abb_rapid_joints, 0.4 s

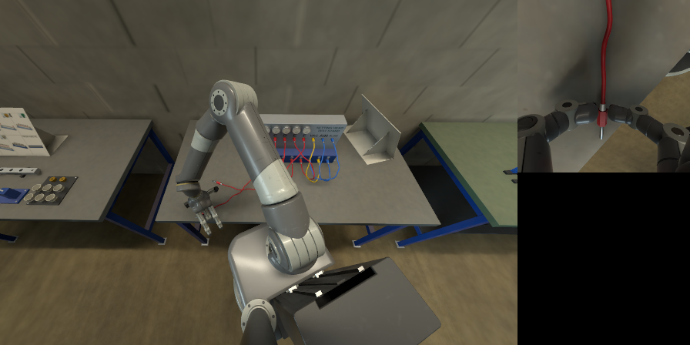R joints 0 56 37 117 -72 38 -114, 425 246 819, -6 -1 -100, -99 -13 6, 10, tips 0 -19 157, 30 123 158, 0 15 158, -30 122 159. Torso joints 841. Base. Head -24 56. Camera 5 128 1698, 50 -22 -83, -40 -91 0
MoveAbsJ [-0.5,55.6,37.1,117.5,-72.4,38.4,-114.1], vmax, fine, tool0;
g_MoveTo 10.3;
Set_thumb [0.0,-18.8,156.8];
Set_index [30.3,123.0,158.2];
Set_middle [0.0,14.8,158.0];
Set_ring [-30.3,122.0,159.0];
Set_torso [841.4];
Set_base [0.0,0.0,0.0];
Set_head [-23.8,56.5];

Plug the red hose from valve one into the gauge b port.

MoveAbsJ [-1.8,57.3,35.2,116.7,-74.0,36.7,-111.9], vmax, fine, tool0;
g_MoveTo 15.8;
Set_thumb [0.0,-20.6,157.5];
Set_index [30.3,124.5,156.8];
Set_middle [0.0,18.6,160.1];
Set_ring [-30.3,125.2,157.2];
